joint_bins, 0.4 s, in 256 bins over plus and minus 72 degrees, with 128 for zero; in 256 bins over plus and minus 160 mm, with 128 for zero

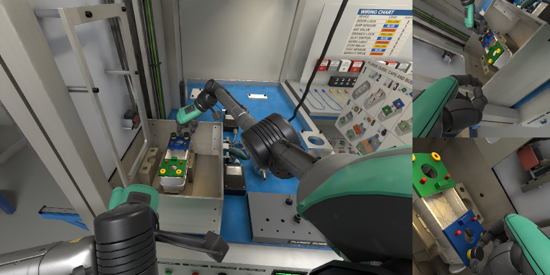R joints 64 28 -18 30 66 -77 -93, 645 -360 981, 23 -7 -97, 36 93 2, 8, tips 16 30 124, 16 62 126, 6 45 62, -10 42 56, -22 42 51. L joints 81 15 -91 130 34 -103 69, 319 -63 1072, 26 25 -93, -83 55 -9, 0, tips 33 -78 95, 29 -110 121, 5 -40 64, -10 -37 59, -22 -38 54. Torso joints 365. Base. Head -36 36. Camera 83 -51 1438, 65 -47 -60, -58 -81 2

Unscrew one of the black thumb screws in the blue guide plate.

104 135 129 173 111 145 192 29 128 115 131 127 141 132 128 128 128 128 128 128 128 128 128 128 128 128 128 128 128 128 0 128 128 128 128 128 128 128 128 128 128 128 128 128 128 128 128 128 128 128 128 128
